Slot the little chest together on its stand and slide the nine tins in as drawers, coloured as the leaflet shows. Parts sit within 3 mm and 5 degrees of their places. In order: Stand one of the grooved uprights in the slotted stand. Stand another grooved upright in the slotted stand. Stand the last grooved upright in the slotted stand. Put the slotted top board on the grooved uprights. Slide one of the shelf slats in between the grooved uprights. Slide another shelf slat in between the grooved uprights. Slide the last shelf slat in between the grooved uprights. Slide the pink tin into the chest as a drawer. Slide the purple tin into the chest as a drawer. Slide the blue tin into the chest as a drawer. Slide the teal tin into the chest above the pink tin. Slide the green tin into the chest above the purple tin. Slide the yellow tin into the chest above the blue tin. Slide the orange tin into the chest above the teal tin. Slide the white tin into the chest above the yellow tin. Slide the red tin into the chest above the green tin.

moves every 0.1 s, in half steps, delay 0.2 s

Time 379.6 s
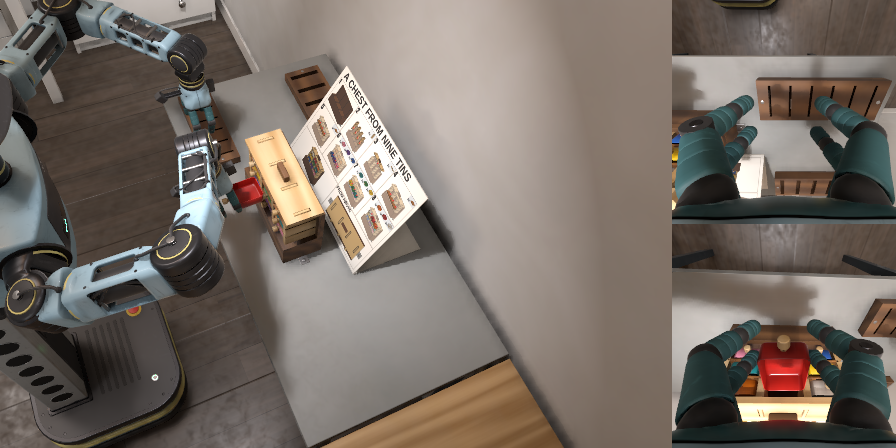C560 R460799435517598510455499589044t519470631i519530631m481534631r481466631e458723356 L438802496500600500459500591059t519538631i519462631m481462631r481538631e366747521

Rr500532491
R498500498500500498500m500469490
Rr500533490
R498498498m500468490r500534490
hold
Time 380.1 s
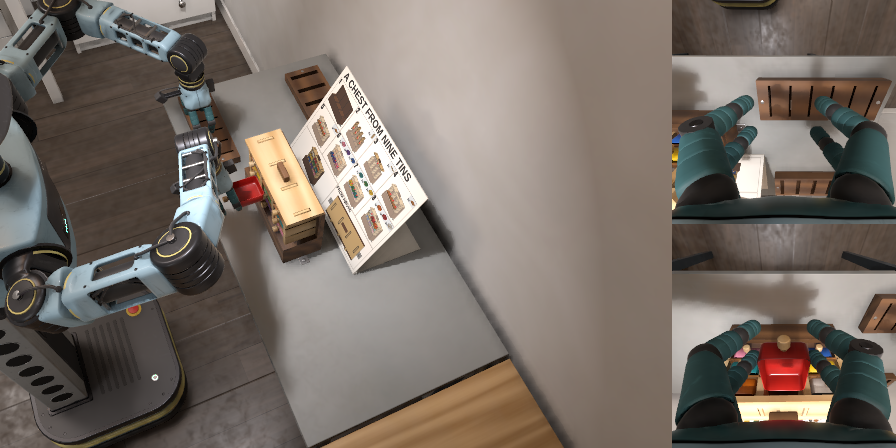C560 R460799436518598510457499590044t519470631i519530631m481534631r481466631e457723357 L438802496500600500459500591059t519538631i519462631m481462631r481538631e366747521

R502498498m500467489r500535489
R504500500
R510500503500502500500m500466488r500536488
R516500504498502500500
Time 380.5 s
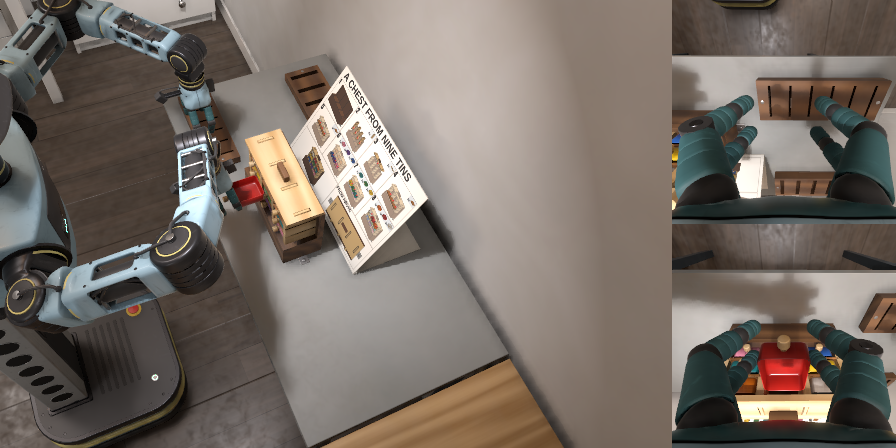C560 R460799436518598510457499590044t519470631i519530631m481534631r481466631e457722357 L438802496500600500459500591059t519538631i519462631m481462631r481538631e366747521

R519500506m500465488r500537488
R523500509r500537487
R531500511r500538487e500506514
R537500514m500464487e500506516
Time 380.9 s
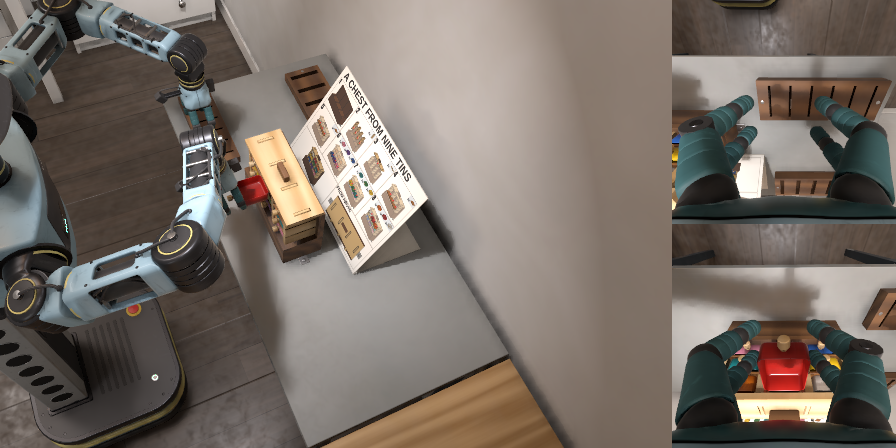C560 R463799437518598509458500591044t519470631i519530631m481533631r481466631e458723358 L438802496500600500459500591059t519538631i519462631m481462631r481538631e366747521

R542500517r500539486
R544500517m500463486
R540500517502500496500r500540485
R535500512m500462486r500541485
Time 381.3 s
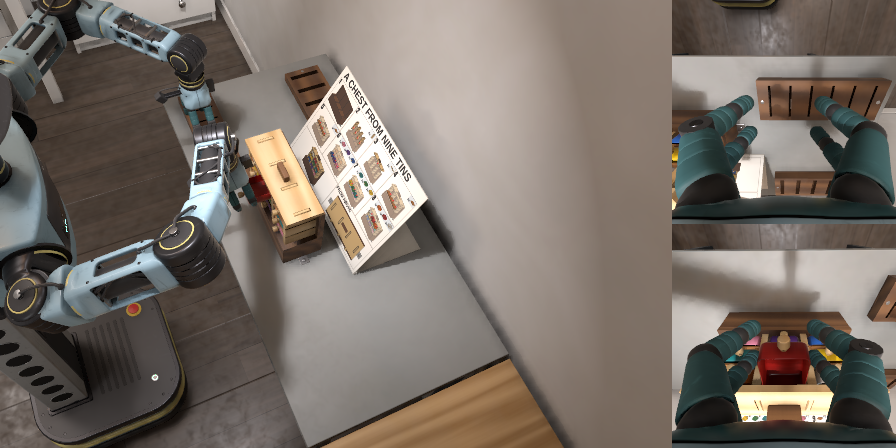C560 R469799439518598508458500591044t519470631i519530631m481533631r481466631e458725361 L438802496500600500459500591059t519538631i519462631m481462631r481538631e366747521

R523502509
R514500504502500496500
R506500501r500542484
Rm500461485
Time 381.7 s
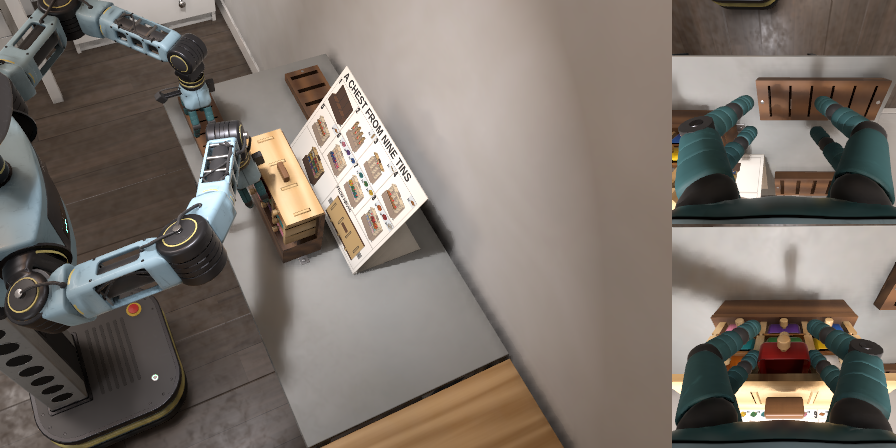C560 R476800442519598509458500591044t519470631i519530631m481533631r481466631e458727363 L438802496500600500459500591059t519538631i519462631m481462631r481538631e366747521

hold
Rm500460485
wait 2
Rt500487500i500513500m500471491r500531491
Rt500477500i500523500m500482497r500520497
Rm500485499r500517498
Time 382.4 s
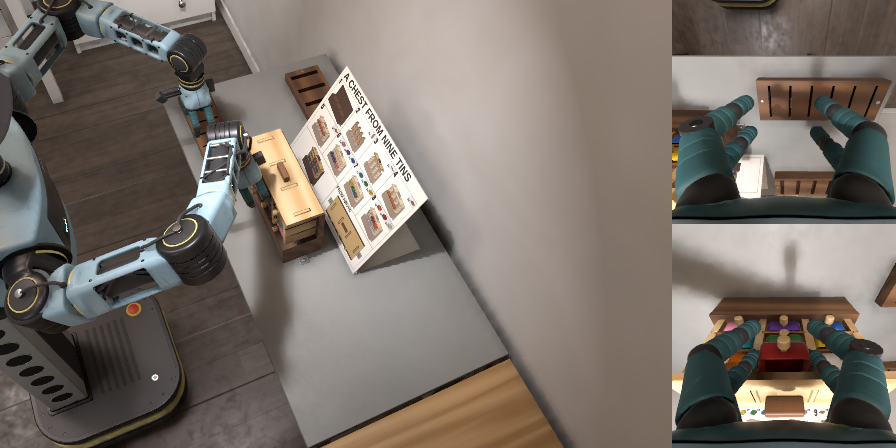C560 R476800443520597510458500591044t519470631i519530631m481533631r481466631e458727363 L438802496500600500459500591059t519538631i519462631m481462631r481538631e366747521

Rm500488500r500514500
Rm500491500r500510500
Rm500494500r500506500
Rm500498500r500503500
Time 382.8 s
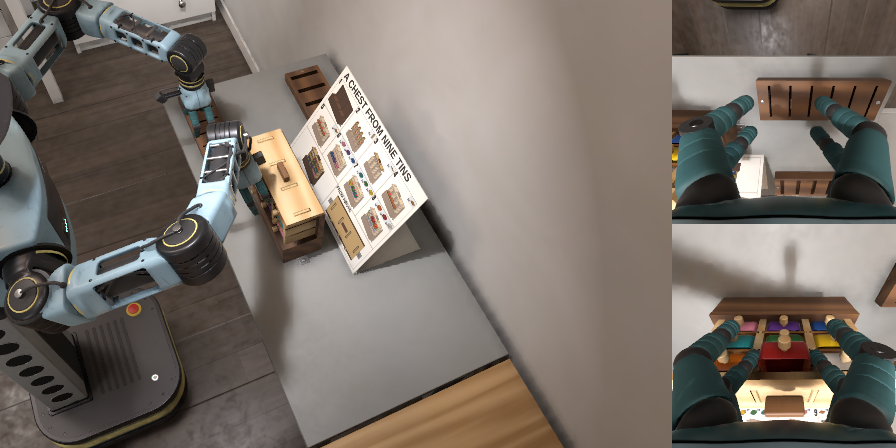C560 R476800443520597510458500591087t519448631i519551631m481535632r481466632e458727363 L438802496500600500459500591059t519538631i519462631m481462631r481538631e366747521

Rm500501500r500499500
Rm500504500r500496500
Rm500507500r500492500
Rm500510499r500489499
Rm500512498r500487498
Rm500510498r500489498
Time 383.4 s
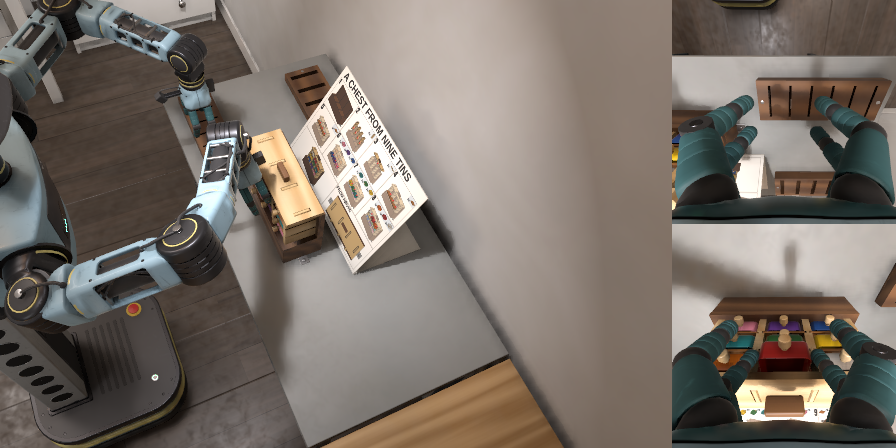C560 R476800443520597510458500591090t519447631i519553631m481538633r481463633e458727363 L438802496500600500459500591059t519538631i519462631m481462631r481538631e366747521

Rm500507499r500492499
R494500495
R485500492
R475498487
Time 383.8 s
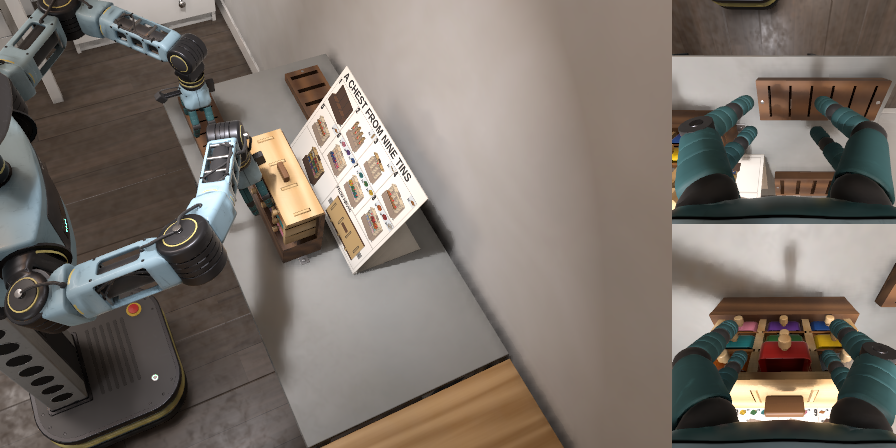C560 R476800443520597510458500591090t519447631i519553631m481551631r481449631e458727363 L438802496500600500459500591059t519538631i519462631m481462631r481538631e366747521

R468498484
R469500485502500496500t500513500i500488500m500488500r500511500
R479506490505500489500i500487500e495484493
R491510493508500481500t500512500i500488500m500488500r500511500
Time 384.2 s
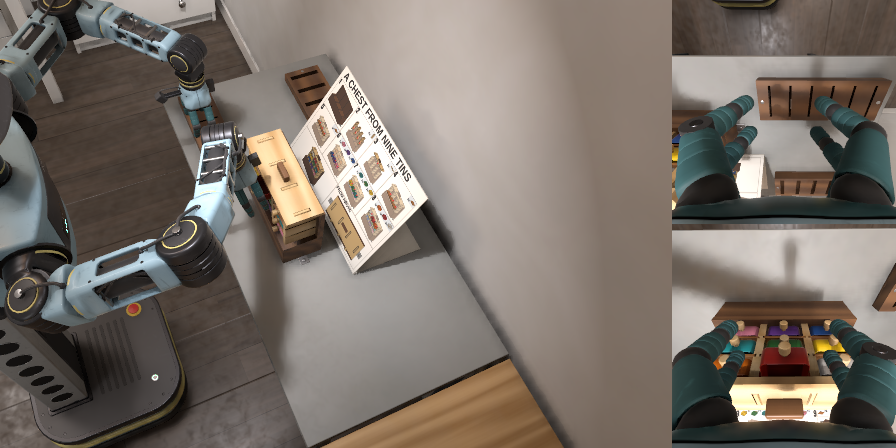C560 R474800442521597510458500591090t519447631i519553631m481552631r481447631e458726362 L438802496500600500459500591059t519538631i519462631m481462631r481538631e366747521

R496512498511500475500t500512500i500488500m500489500r500511500
R498512498511500473500t500512500i500488500m500488500r500511500
R498510498511500475500t500512500i500488500m500488500r500511500
R498506498508500481500t500511500i500488500m500488500r500512500
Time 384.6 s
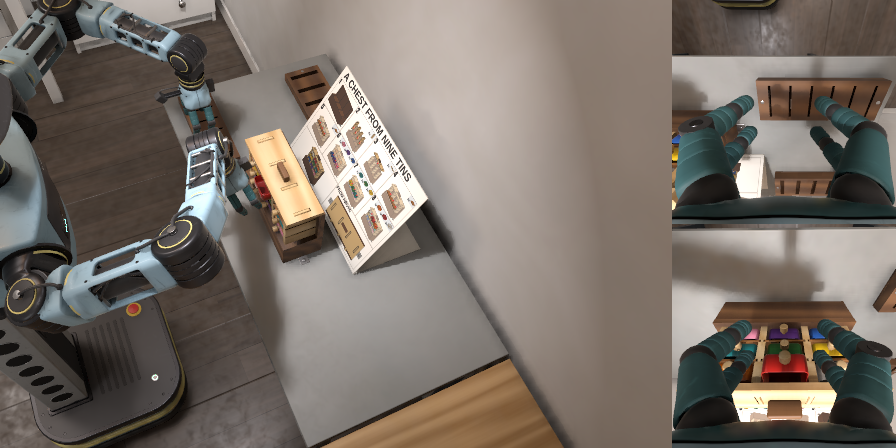C560 R471801440530594514458500591061t519462631i519539631m481539631r481460631e457723360 L438802496500600500459500591059t519538631i519462631m481462631r481538631e366747521

R498504498t500505500i500490500m500493500r500512500
R500500500t500505500i500495500m500494500r500506500
R502500500t500501500i500499500m500498500
R504500500t500505499i500494498m500492498r500506498
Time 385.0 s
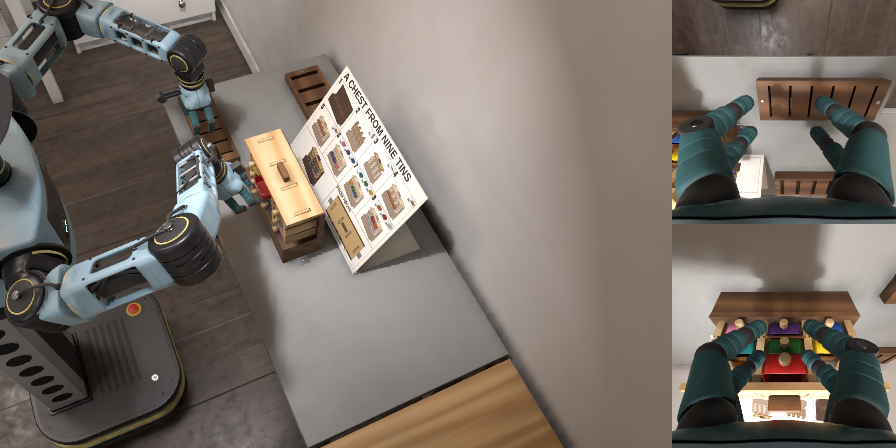C560 R471802440540590518458500591035t519475631i519527631m481527631r481471632e456722361 L438802496500600500459500591059t519538631i519462631m481462631r481538631e366747521

R506500501t500501500i500499500m500499500r500502500
R512498503t500504499i500493498m500493498r500507498
R519498506t500499501i500501501m500501501r500500501
R525498509i500501501
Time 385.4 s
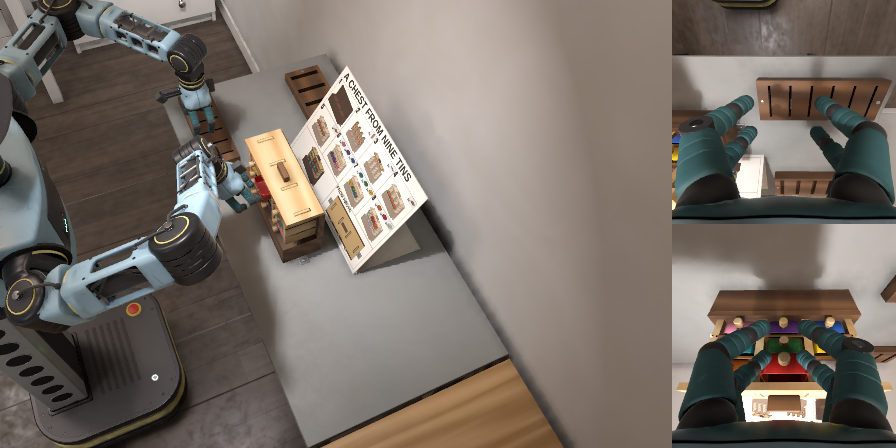C560 R472803441541589519458500591025t519480631i519521630m481521631r481478631e456722361 L438802496500600500459500591059t519538631i519462631m481462631r481538631e366747521

R525500509m500502501r500498501
R521500508t500499500m500501500r500499500
R513498506
R508498503
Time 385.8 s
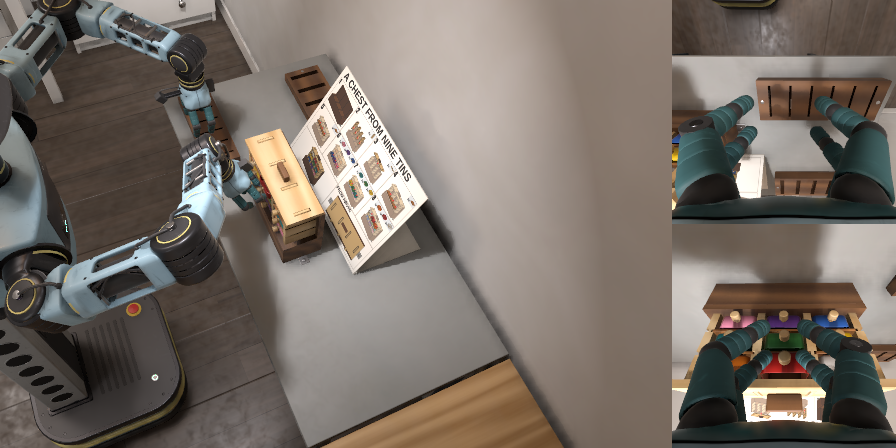C560 R475803442541589519458500591026t519479631i519521631m481521631r481479631e457723362 L438802496500600500459500591059t519538631i519462631m481462631r481538631e366747521

hold
R502498498
hold
hold
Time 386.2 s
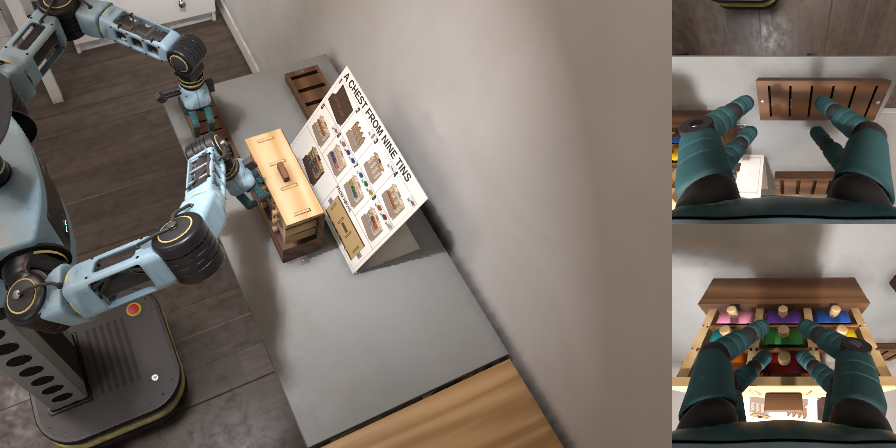C560 R478803444541589519458500591027t519478631i519521631m481521631r481478631e457724363 L438802496500600500459500591059t519538631i519462631m481462631r481538631e366747521

R489498493m500501500
R477498487e496488496
R468498484e494486495
R464494482500500502500t500494500i500506500m500506500r500494500e495486493
R450488476497500506500t500483500i500518500m500517500r500482500e495486487
